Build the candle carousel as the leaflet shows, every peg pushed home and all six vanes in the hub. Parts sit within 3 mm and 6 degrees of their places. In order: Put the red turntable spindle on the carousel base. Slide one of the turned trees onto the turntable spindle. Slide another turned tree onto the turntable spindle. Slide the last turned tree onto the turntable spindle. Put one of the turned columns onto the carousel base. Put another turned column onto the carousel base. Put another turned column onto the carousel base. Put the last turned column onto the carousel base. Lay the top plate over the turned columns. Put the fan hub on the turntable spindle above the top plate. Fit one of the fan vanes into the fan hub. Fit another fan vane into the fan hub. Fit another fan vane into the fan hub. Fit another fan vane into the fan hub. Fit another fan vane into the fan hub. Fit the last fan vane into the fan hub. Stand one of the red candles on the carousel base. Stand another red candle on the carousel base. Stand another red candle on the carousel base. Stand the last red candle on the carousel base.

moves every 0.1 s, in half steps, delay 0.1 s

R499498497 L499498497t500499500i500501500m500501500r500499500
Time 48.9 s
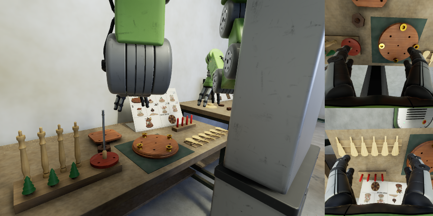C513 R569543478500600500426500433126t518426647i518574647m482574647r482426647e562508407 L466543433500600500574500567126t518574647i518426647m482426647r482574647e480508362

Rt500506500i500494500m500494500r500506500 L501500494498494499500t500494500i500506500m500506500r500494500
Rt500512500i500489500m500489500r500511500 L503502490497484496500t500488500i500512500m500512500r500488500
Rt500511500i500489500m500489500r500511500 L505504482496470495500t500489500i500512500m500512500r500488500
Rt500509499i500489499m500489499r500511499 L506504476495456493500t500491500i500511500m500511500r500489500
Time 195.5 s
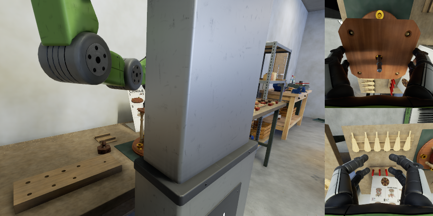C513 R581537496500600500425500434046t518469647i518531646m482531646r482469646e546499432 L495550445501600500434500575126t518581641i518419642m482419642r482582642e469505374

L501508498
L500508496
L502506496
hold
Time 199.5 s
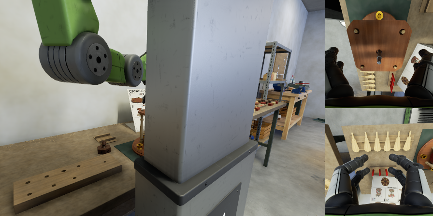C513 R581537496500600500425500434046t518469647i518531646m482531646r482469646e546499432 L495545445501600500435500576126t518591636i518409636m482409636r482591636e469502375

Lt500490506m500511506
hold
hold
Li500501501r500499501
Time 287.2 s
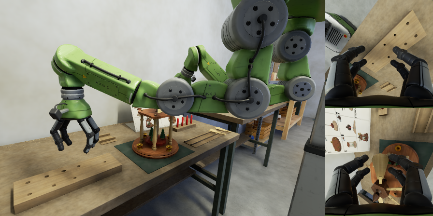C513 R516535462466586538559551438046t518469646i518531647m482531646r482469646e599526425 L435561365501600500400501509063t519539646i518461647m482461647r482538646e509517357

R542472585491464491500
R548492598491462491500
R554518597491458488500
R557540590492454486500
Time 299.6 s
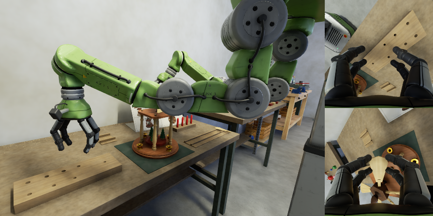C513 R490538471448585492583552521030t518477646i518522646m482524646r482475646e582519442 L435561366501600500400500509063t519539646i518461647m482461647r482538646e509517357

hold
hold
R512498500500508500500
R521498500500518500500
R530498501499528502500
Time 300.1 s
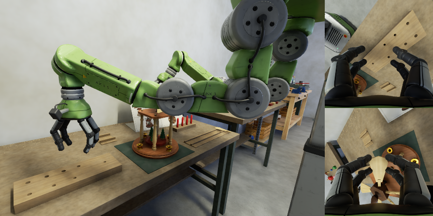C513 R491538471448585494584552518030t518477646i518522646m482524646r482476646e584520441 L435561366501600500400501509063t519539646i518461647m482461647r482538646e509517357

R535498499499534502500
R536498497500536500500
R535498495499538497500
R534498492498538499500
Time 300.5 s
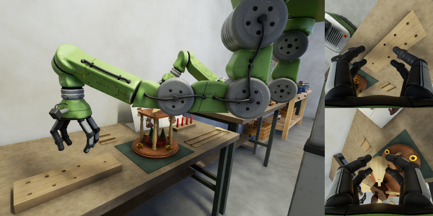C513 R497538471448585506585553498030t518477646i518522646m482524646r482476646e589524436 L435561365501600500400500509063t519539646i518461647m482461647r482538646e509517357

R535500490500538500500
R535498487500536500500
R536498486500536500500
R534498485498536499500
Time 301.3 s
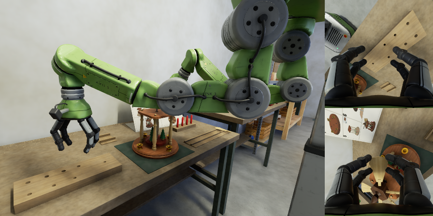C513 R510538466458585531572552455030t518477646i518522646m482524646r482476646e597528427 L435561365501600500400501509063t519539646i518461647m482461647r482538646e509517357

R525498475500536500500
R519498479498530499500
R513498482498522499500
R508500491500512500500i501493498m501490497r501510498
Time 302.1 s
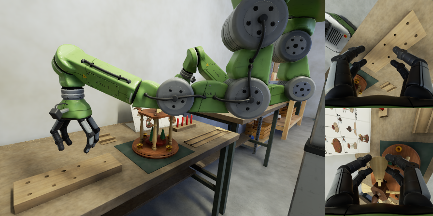C513 R515538462468585542558552438030t518476646i518522646m482524646r482476646e598528424 L435561366500600500400500509063t519539646i518461647m482461647r482538646e509517357

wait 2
Rt500502499i500496499m500495498r500505498
R504498497t500501500i500499500m500499500r500501500
Rt500499500i500501500m500501500r500499500
Rt500498500i500502500m500502500r500498500
Rt500498500i500502500m500502500r500498500
R503500499498502499500t500497500i500503500m500503500r500497500
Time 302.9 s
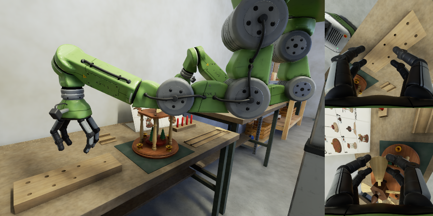C513 R515537461468585541558552438034t518474646i518525646m482526646r482474646e598528423 L435561365501600500400500509063t519539646i518461647m482461647r482538646e509517357

Rt500495500i500506500m500505500r500496500
R502498501500500500500r500496500
hold
Ri500502500m500502500
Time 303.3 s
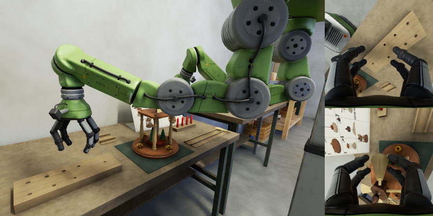C513 R515538461468585541558552437044t518469646i518530646m482530646r482470646e598527424 L435561365501600500400500509063t519539646i518461647m482461647r482538646e509517357

R504496500
R508486493
R513476489
R514474487
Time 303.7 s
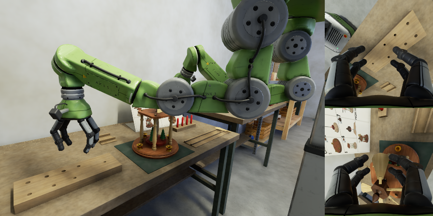C513 R516535460468585541558552437046t518469646i518531646m482531646r482469646e598526423 L435561365501600500400501509063t519539646i518461647m482461647r482538646e509517357

R510476490
R507486492
R504494497
hold
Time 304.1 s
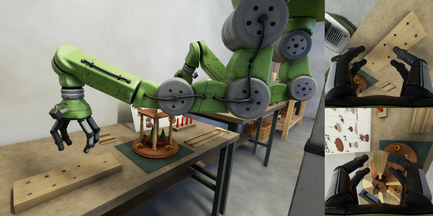C513 R517532459468585541558552437046t518469646i518531646m482531646r482469646e598525423 L435561365501600500400500509063t519539646i518461647m482461647r482538646e509517357

hold
R517502498504494493500t500502500i500498500m500498500r500502500
R532506495510486483500t500504500i500495500m500495500r500505500
R552512490519474470500e531498490
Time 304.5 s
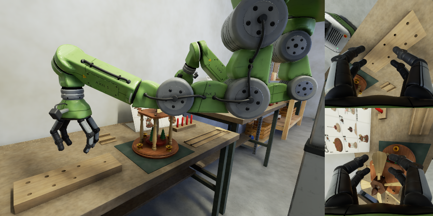C513 R520533458471586542563550441043t518471646i518529646m482530646r482470646e600524422 L435561366501600500400501509063t519539646i518461647m482461647r482538646e509517357

R567518487528466463500t500504500i500495500m500495500r500505500e542508487
R578524484535460458500t500504500i500496500m500495500r500505500e557520484
R582526484541458459500t500504500i500496500r500505500e574522487
R585526483547458462500t500504500i500496500m500496500r500505500e593522490
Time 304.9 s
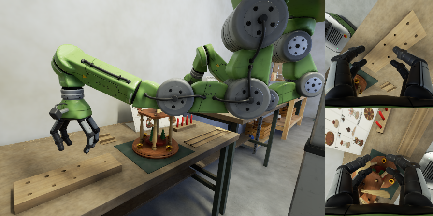C513 R532537456480582553585541468033t518475646i518524646m482525646r482476646e608526420 L435561365501600500400501509063t519539646i518461647m482461647r482538646e509517357

R585526483551458467500t500504500i500496500m500496500r500505500
R582528484553458470500t500504500i500496500m500496500r500505500
R578530484557458477500t500504500i500496500m500496500r500505500
R565534482559458485500t500504500i500496500m500496500r500505500
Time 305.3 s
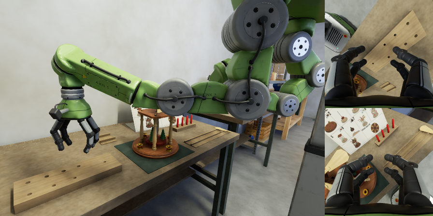C513 R550542452476561576597523512023t518481646i518519646m482520646r482482646e636531422 L435561365501600500400501509063t519539646i518461647m482461647r482538646e509517357

R549536477558458491500t500504500i500496500m500496500r500505500
R527542472557460497500t500504500i500496500m500496500r500505500
R505550466552464502500t500504500i500496500m500496500r500505500
R473560455539474504500t500504500i500496500m500496500
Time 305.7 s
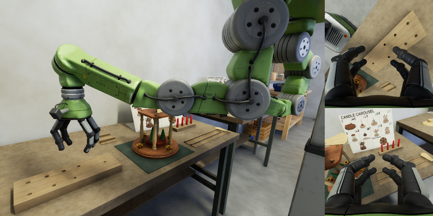C513 R556550447455530584589508545013t518486646i518515646m482515646r482488646e649532435 L435561366500600500400500509063t519539646i518461647m482461647r482538646e509517357

R444566445523484504500t500504500i500496500m500496500
R422564443512490502500t500500501i500498499m500498499r500502499
R414558445509492500500t500503499i500493498m500493498r500507498
R409554449506492501500t500499500i500499500m500499500r500501500
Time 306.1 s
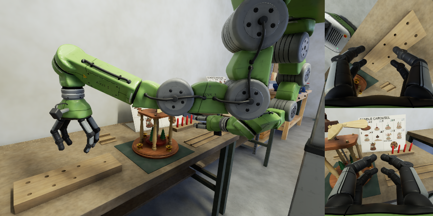C513 R541562436448517583585502553006t518488646i518511646m482511646r482491646e637541428 L435561366500600500400500509063t519539646i518461647m482461647r482538646e509518357

R410554452503492502500t500504499i500496499m500496499r500504499
R411552455503492502500t500501501i500501501m500501501r500497501
R413548458504492500500t500502499i500498499m500498499r500502499
R422542468504494500500t500499501i500502501m500501501r500497501
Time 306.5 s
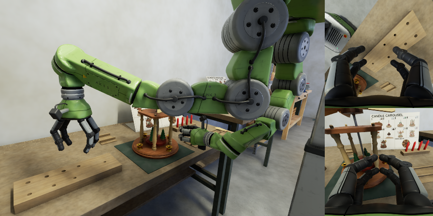C513 R522573427444512582582501557002t518491646i518509646m482509646r482493646e620547417 L435561365500600500400500509063t519539646i518461647m482461647r482538646e509518357

R430536481503494502500i500501501
R442528502t500499501
R451520518
R461512533
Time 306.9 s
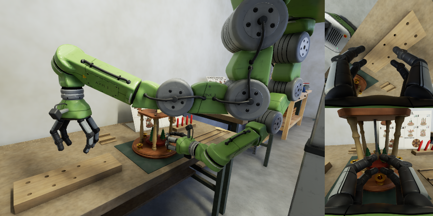C513 R509579426442509581581500558004t518490647i518510646m482510646r482491646e609548411 L435561365500600500400500509063t519539646i518461647m482461647r482538646e509518357

R467508539
R475504536
R484502528
R493500517
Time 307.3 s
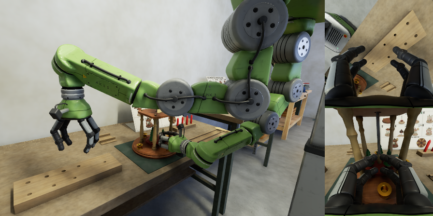C513 R503580433442510581581500559004t518490647i518510647m482510646r482491646e606548411 L435561366500600500400500509063t519539646i518461647m482461647r482538646e509518357

hold
hold
hold
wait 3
R502506501
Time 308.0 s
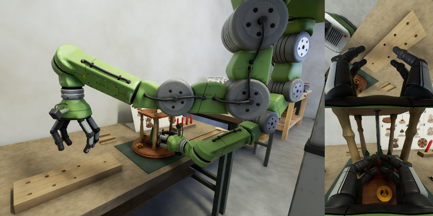C513 R503580434442511581581500559004t518490647i518510647m482510646r482491646e606548412 L435561365501600500400500509063t519539646i518461647m482461647r482538646e509517357

R502512501500498500500
R502512501
R503510499
R503506499
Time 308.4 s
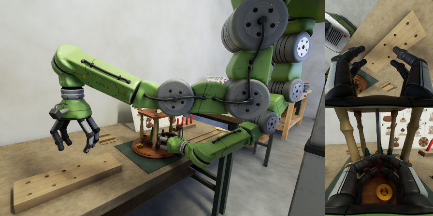C513 R502583434441511580580500559004t518490647i518510647m482510646r482491646e606548411 L435561365500600500400500509063t519539646i518461647m482461647r482538646e509517357

R504504500
R505502503501496498500
R507502504501492498500
R507502504500490500500
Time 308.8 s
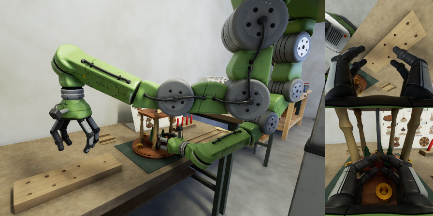C513 R503583434439511578579500561004t518490647i518510647m482510646r482490646e608548412 L435561365501600500400500509063t519539646i518461647m482461647r482538646e509517357

R509502505500490500500r500499500
R509502505500490500500
R507500504500490500500m500501501
R507502504500490500500
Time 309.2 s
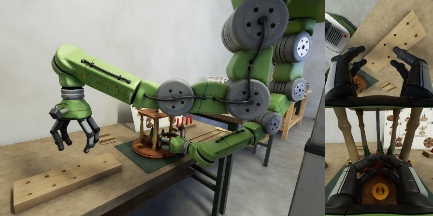C513 R503583435434511575575500566004t518490647i518510647m482509646r482490646e611549414 L435561365501600500400500509063t519539646i518461647m482461647r482538646e509517357

R509502505500490500500
R509502505500490500500
R509502505500488500500
R507502504500488500500r500501500
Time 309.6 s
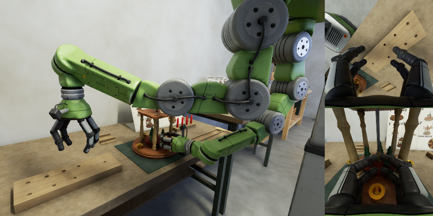C513 R504583435428511569569500572004t518490647i518510647m482509647r482489646e617549416 L435561365501600500400500509063t519539646i518461647m482461647r482538646e509517357

R507502504500490500500m500502500
Rr500501501
hold
R503502502
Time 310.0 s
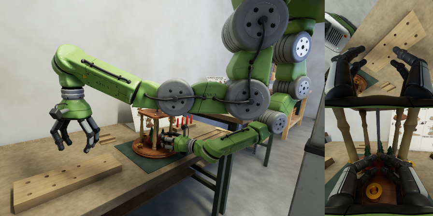C513 R505583436425511566566500575004t518490647i518510647m482510647r482490647e620549417 L435561365500600500400500509063t519539646i518461647m482461647r482538646e509517357

hold
R504500500
R507490499r500499500
R512480495r500499499
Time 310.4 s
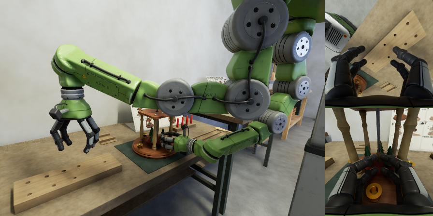C513 R505583436425511566566500575004t518490647i518510647m482511647r482490647e620549418 L435561365500600500400500509063t519539646i518461647m482461647r482538646e509518357

R524480481
R538484469m500499500
R546490464
R542492466
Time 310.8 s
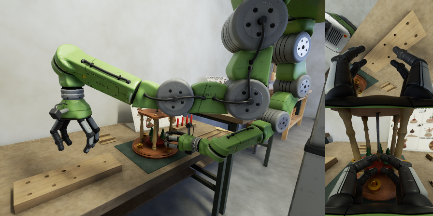C513 R511580431425511566566500575004t518490647i518510647m482510647r482490646e625548419 L435561365501600500400500509063t519539646i518461647m482461647r482538646e509517357

R532494472
R524496481
R513498489
R506498497
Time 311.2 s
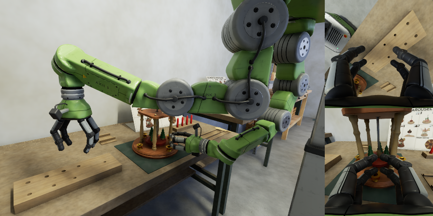C513 R516579426425511566566500575004t518490647i518510647m482510647r482490646e627548421 L435561365501600500400501509063t519539646i518461647m482461647r482538646e509517357

hold
hold
R516496512491500491500t500497500i500503500m500503500r500497500
R532494525483502481500t500492500i500509500m500508500r500492500
R553490541469504469500t500487500i500514500m500514500r500487500
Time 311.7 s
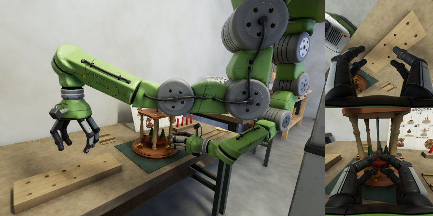C513 R518579428426516565566500575007t518488647i518511646m482511647r482488646e631546423 L435561365501600500400501509063t519539646i518461647m482461647r482538646e509517357

R568486554461504460500t500484500i500517500m500517500r500483500
R578482565453506453500t500486500i500515500m500515500r500485500
R581482568450506449500e566464484
R578486569449506448500e540486458 Le500500500
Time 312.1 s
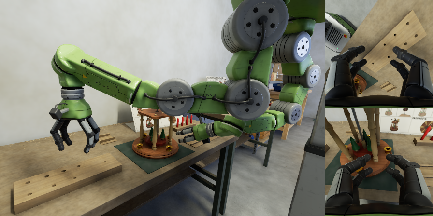C513 R530578437436549559568501573038t518472647i518527647m482527647r482473646e643539425 L435561366501600500400501509063t519539646i518461647m482461647r482538646e509517357

R575490570449506448500e499500440
R564494577449506448500e447508443
R555500586450506449500e405506465
R545510596461504460500e400502494
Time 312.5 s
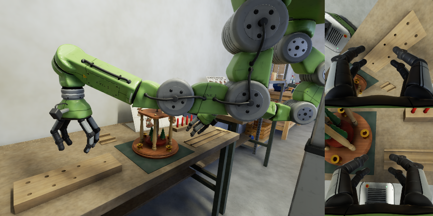C513 R547576453465588532572503570047t518468647i518532647m482531647r482468646e639538413 L435561365500600500400500509063t519539646i518461647m482461647r482538646e509517357

R538518604473504471500e413496516
R530528611485504482500e428496531 Le500500500
R519530614491504488500
R510534613493502492500
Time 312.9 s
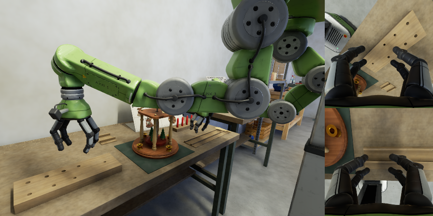C513 R554581474482597516573503568047t518468647i518532647m482531647r482468646e624537419 L435561366500600500400500509063t519539646i518461647m482461647r482538646e509517357

R505536613495502493500
R513536613495502493500
R525532610496502491500
R548524603496502491500
